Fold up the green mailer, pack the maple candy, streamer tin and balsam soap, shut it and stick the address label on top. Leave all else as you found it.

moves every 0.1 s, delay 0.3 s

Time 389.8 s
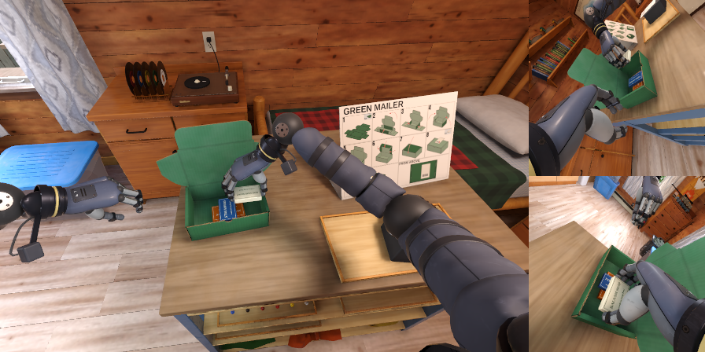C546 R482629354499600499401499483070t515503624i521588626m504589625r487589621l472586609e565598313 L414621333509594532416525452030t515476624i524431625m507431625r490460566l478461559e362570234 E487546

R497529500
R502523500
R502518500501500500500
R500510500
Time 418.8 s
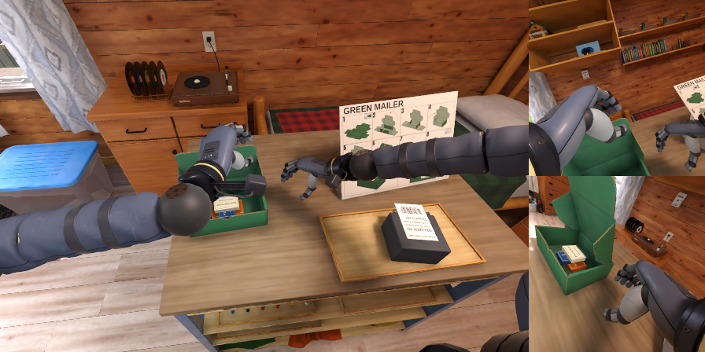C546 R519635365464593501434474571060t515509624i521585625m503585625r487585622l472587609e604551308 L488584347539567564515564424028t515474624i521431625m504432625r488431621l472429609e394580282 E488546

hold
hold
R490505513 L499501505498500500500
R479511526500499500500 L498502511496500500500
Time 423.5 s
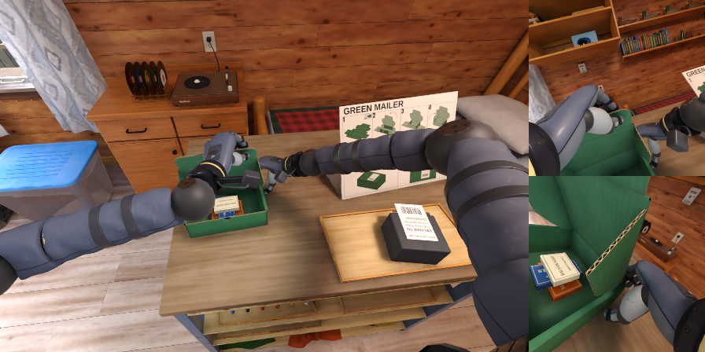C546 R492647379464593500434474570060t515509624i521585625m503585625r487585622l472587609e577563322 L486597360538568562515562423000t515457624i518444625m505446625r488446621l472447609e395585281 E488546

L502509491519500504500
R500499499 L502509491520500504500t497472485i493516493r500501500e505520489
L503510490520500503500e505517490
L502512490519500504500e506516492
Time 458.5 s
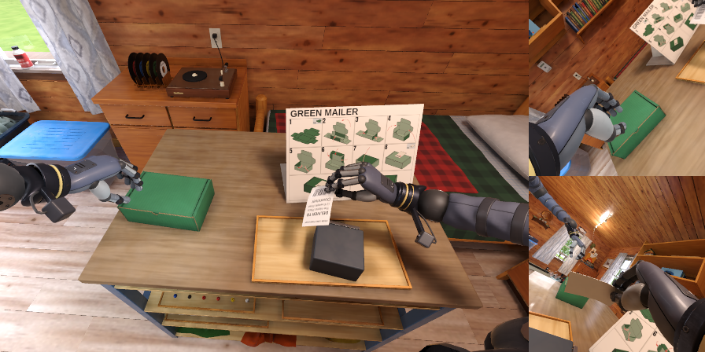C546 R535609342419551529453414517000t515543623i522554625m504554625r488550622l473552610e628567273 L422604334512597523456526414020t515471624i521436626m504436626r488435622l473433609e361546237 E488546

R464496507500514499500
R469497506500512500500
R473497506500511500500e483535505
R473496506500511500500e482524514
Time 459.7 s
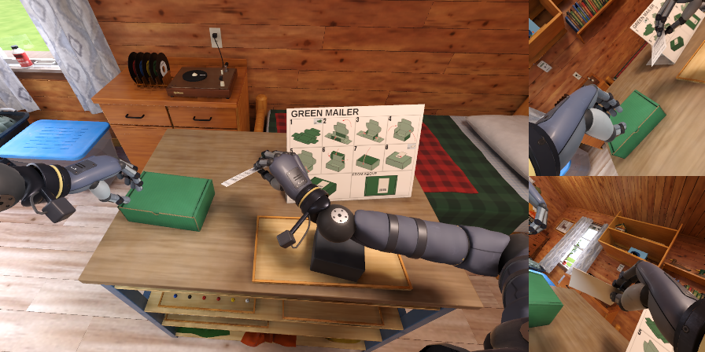C546 R495604352448553567468415542000t515543623i522554625m504553625r488550622l473552610e607596289 L422604333512597523456526414020t515471624i521436626m504436626r488435622l473433609e362546237 E488546

B499500503
B495500512
B490500525
R500499498 L499499497 B484499537
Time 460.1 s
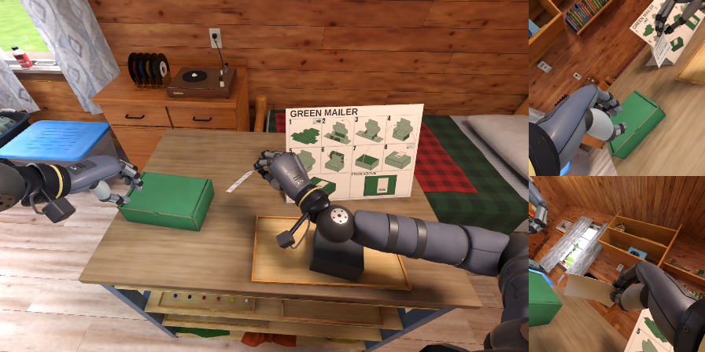C546 R495604352448553567467415542000t515543623i522554625m504553625r488550622l473552610e606596289 L422604333512597523456526414020t515471624i521436626m504436626r488435622l473433609e361547237 E487546

B479499548
R498499498 L498499497 B475499556
B473498564
B470498571
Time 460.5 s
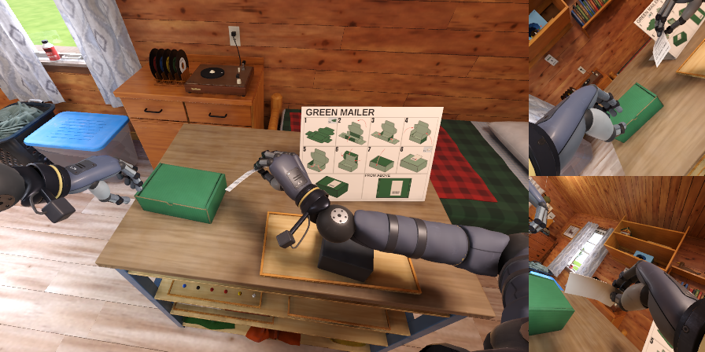C546 R495604352448553567468415542000t515543623i522554625m504553625r488550622l473552610e607596288 L422604333512597523456525414020t515471624i521436626m504436626r488435622l473433609e361546241 E487546

R500499499 B468498575
L500499499 B467498576
B467498579
R500500500 B467498577
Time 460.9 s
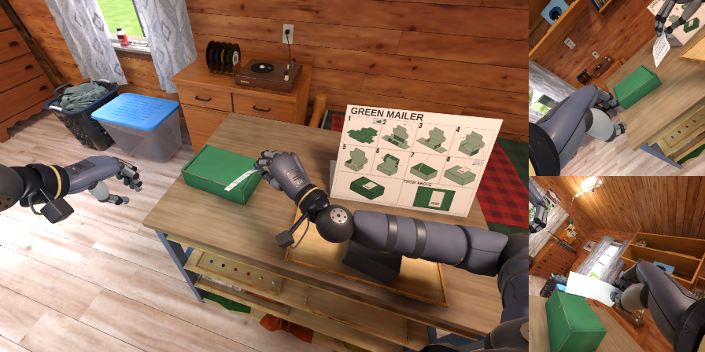C546 R495604352448553567467415542000t515543623i522554625m504553625r488550622l473552610e608596288 L422604333512597523456526414020t515471624i521436626m504436626r488435622l473433609e361547242 E488546

B469498573
L501500500 B472498567
B475498560
B479499550
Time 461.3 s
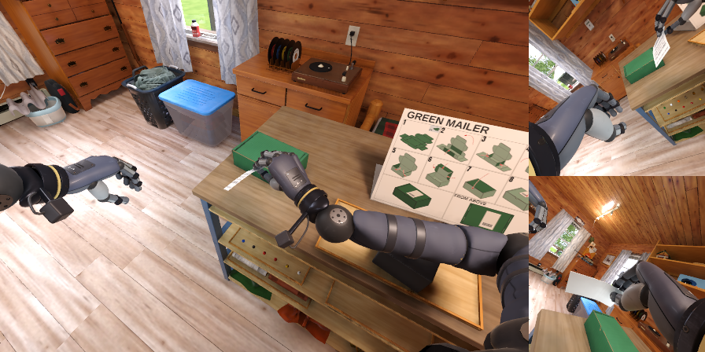C546 R495604352448553567467415542000t515543623i522554625m504553625r488550622l473552610e608596289 L422604333512597523456526414020t515471624i521436626m504436626r488435622l473433609e362547242 E488546

R502500501 L501500501 B483499539
L502500502 B488499528
R502501501 B493499517
R502501501 L502501502 B500499507
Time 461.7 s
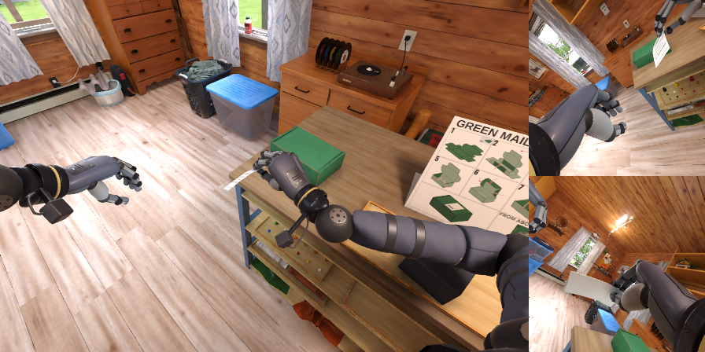C546 R495604352448553567467415542000t515543623i522554625m504553625r488550622l473552610e607596290 L422604333512597523456526414020t515471624i521436626m504436626r488435622l473433609e361547240 E488546

L501501502 B507500507
Rt501510496i498490496m501494497 B516500514
B525500524
R497501502 B533501532
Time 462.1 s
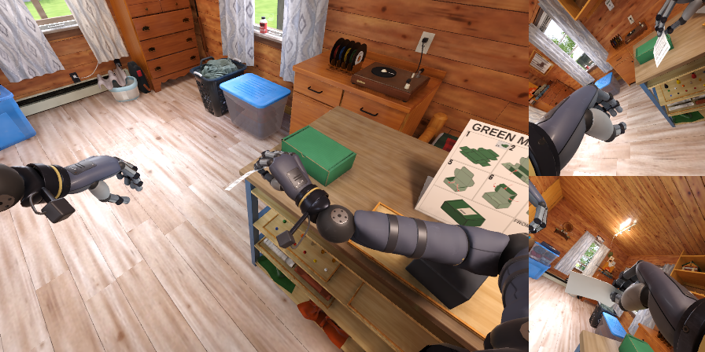C546 R495604352448553567468415542000t515543623i522554625m504553625r488550622l473552610e606596290 L422604334512597523456526414020t515471624i521436626m504436626r488435622l473433609e361547238 E488546

B540501540
L498501501 B548502544
B555502549
L499501501 B560503555
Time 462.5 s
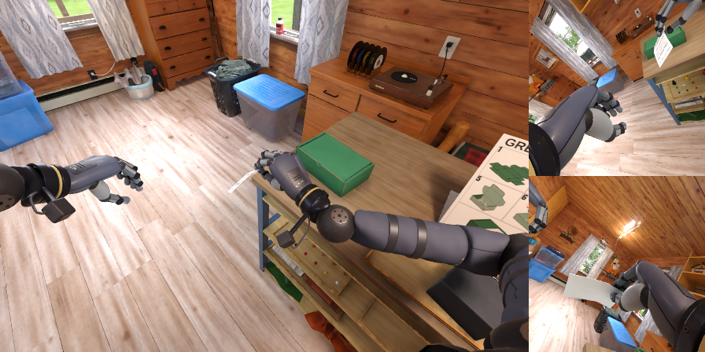C546 R495604352448553567468415542000t515543623i520553625m504553625r488550622l473552610e608596286 L422604334512597523456526414020t515471624i521436626m504436626r488435622l473433609e361547238 E487546

B564504558
L498501500 B568504561
R498500500 B570504562
B572505563
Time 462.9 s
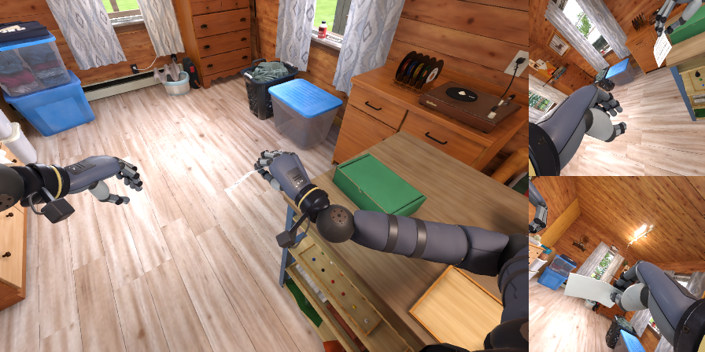C546 R495604352448553567468415542000t515543623i520553625m504553625r488550622l473552610e608596284 L422604333512597523456526414020t515471624i521436626m504436626r488435622l473433609e362547237 E487546

R499500500 B572505564
B571505561
B569504559
B567504556
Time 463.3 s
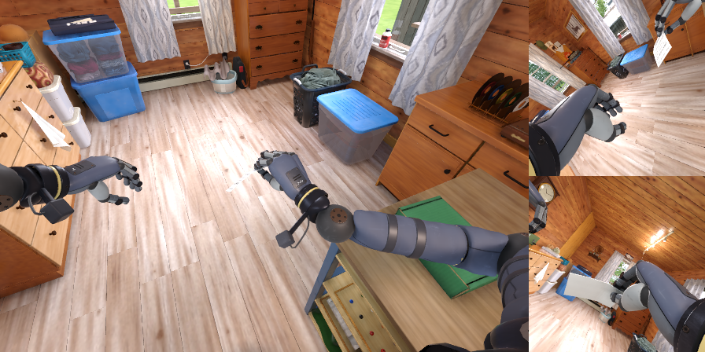C546 R495604352448553567468415542000t515543623i520553625m504553625r488550622l473552610e608596283 L421604333512597523456526414020t515471624i521436626m504436626r488435622l473433609e362547236 E487546

B562504553
B557503549
B551503542
B544502537
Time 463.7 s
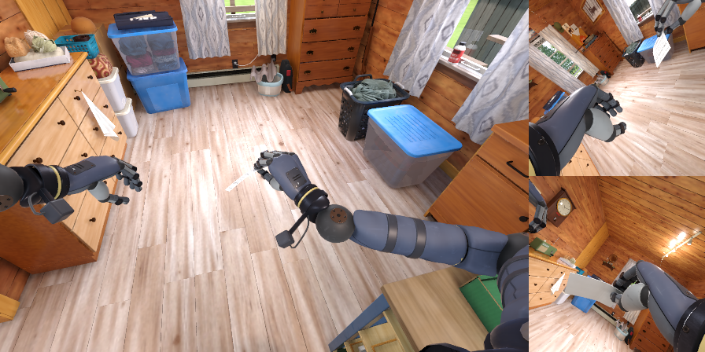C546 R495604352448553567468415542000t515543623i520553625m504553625r488550622l473552610e608596284 L422604333512597523456526414020t515471624i521436626m504436626r488435622l473433609e362547236 E488546

R501499498 L501499499 B536502531
B528501523
B520501516
R502499498 L502498498 B511501508
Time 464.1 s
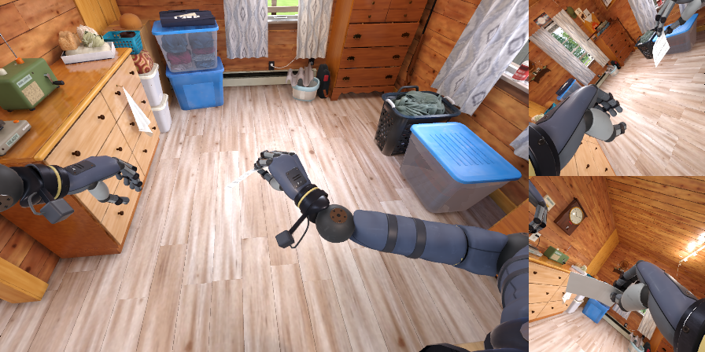C546 R495604352448553567467415542000t515543623i520553625m504553625r488550622l473552610e608596286 L422604333512597523456526414020t515471624i521436626m504436626r488435622l473433609e362547236 E488546

B505501502
B505501495
B510501488
B517501480
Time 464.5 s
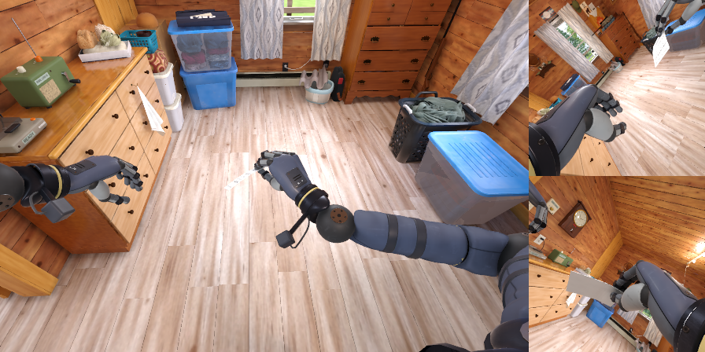C546 R495604352448554567467416542000t515543623i520553625m504553625r488550622l473552610e607596289 L422604333512597523456526414020t515471624i521436626m504436626r488435622l473433609e361547236 E488546

R500502503 L500502504 B523500471
B529500461
B534499453
R502499501 B540499446
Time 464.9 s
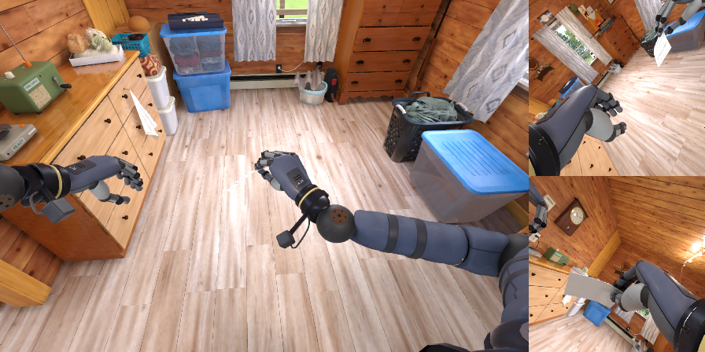C546 R495604352448553567468415542000t515543623i520553625m504553625r488550622l473552610e606596290 L422603334512597523456526414020t515471624i521436626m504436626r488435622l473433609e361547236 E488546

L501500501 B545498440
B550497434
B554496428
R501501501 L502501502 B558496425
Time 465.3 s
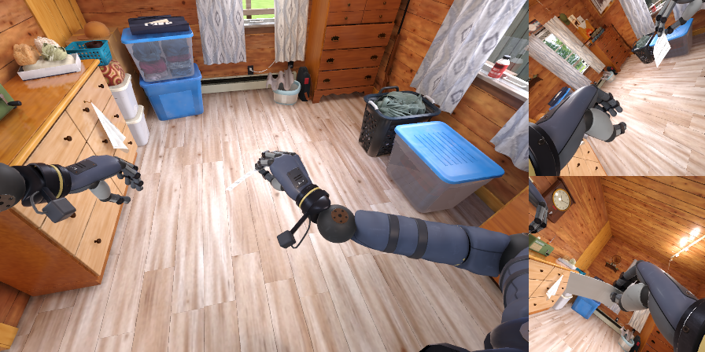C546 R495604352448553567468415542000t515543623i520553625m504553625r488550622l473552610e606596290 L422603334512597523456526414020t515471624i521436626m504436626r488435622l473433609e361547233 E488546

R502501500 L502500501 B561495422
B565494419
B567494416
B569494416
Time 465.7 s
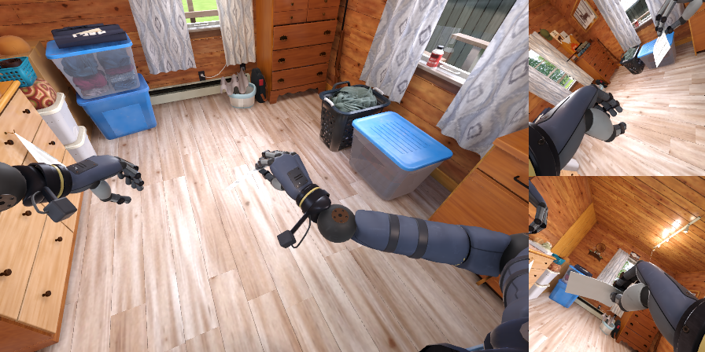C546 R496604352448553567467415542000t515543623i520553625m504553625r488550622l473552610e606596289 L423604334512597523456526414020t515471624i521436626m504436626r488435622l473433609e362547231 E488546

B570493415
B572493414
B572493415
B571493417
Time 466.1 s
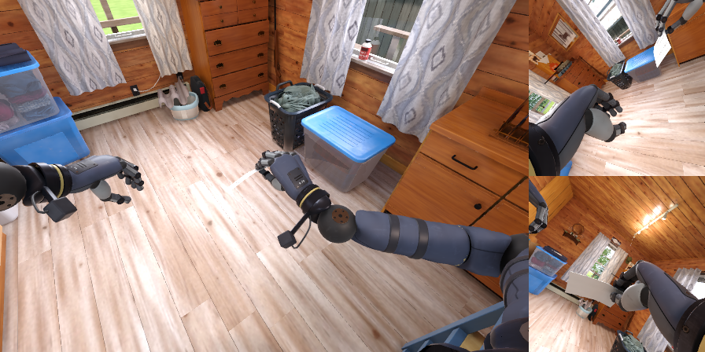C546 R496604352448553567467415542000t515543623i520553625m504553625r488550622l473552610e606596289 L423604334512597523456526414020t515471624i521436626m504436626r488435622l473433609e362547230 E488546

B570493418
B569494420
B568494422
B565494424
